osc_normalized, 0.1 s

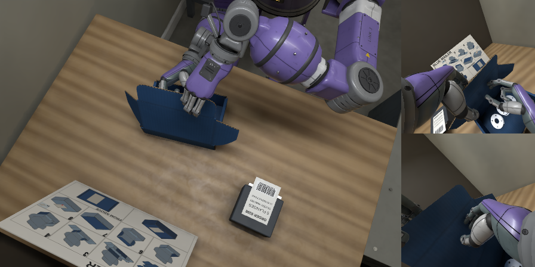R 512 -137 982, 87 48 -11, 49 -86 12, 27, tips 15 27 125, 24 72 126, 6 66 126, -10 40 66. L 492 -79 1073, 2 -6 -100, -97 25 -4, 58, tips 15 -9 124, 21 -81 125, 4 -84 125, -13 -85 121. Base. Camera 784 54 1792, -27 -12 -96, -38 92 -1

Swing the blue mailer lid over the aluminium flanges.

[-0.001, 0.019, -0.005, 0.029, 0.008, 0.023, 0.49, 0.000, 0.000, 0.000, 0.000, 0.000, 0.000, 0.000, 0.000, 0.000, 0.000, 0.000, 0.000, 0.000, 0.000, 0.000, 0.000, 0.000, 0.000, -0.21, 0.000, 0.000, 0.000, 0.000, -0.006, -0.002, 0.000, 0.000, 0.000, 0.000, 0.000, 0.000, 0.000, 0.000, 0.000]
